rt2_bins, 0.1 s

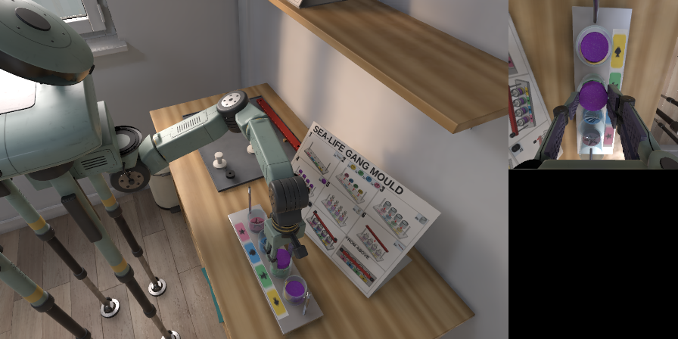R 537 -395 98, 0 0 -100, -100 -3 0, 46. Base. Camera 308 -754 853, 27 64 -72, 92 -40 -1

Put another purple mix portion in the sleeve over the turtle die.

0 128 128 127 128 128 128 170 128 128 128
